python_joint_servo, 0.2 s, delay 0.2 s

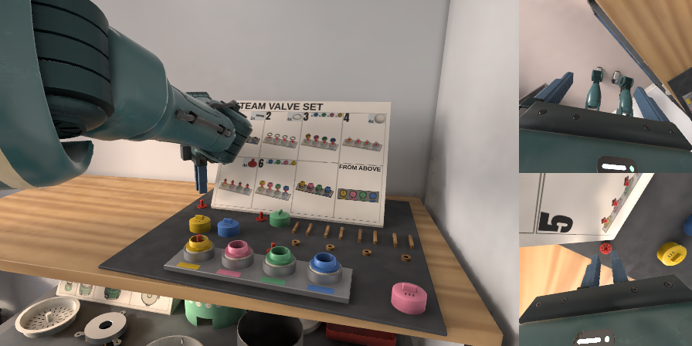R joints 66 36 -48 49 -123 96 -94, 595 -396 880, 1 0 -100, -99 -13 -1, 20. L joints 98 37 -79 111 -78 103 -105, 398 124 1057, 0 0 -100, 0 -100 0, 110. Torso joints 380. Base. Camera -245 -308 1141, 93 -27 -26, -28 -96 -1
right.servo_j([1.158, 0.627, -0.834, 0.851, -2.140, 1.682, -1.639])
right.gripper.move(0.020)
left.servo_j([1.711, 0.651, -1.374, 1.933, -1.362, 1.791, -1.825])
left.gripper.move(0.110)
torso.move(0.380)
base.move(0.000, 0.000, 0.000)

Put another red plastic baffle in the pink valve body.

right.servo_j([1.138, 0.626, -0.838, 0.849, -2.140, 1.656, -1.638])
right.gripper.move(0.023)
